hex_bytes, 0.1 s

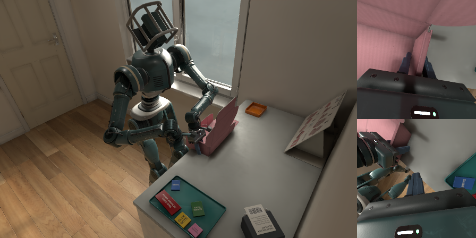R -9 790 836, 24 91 33, 18 30 -94, 0. L 90 900 929, 23 93 -29, -61 -10 -78, 28. Base. Camera 920, -2 59 81, 100 4 0

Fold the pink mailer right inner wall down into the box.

800800800800800800FEF8068007F1800800800BED800800800
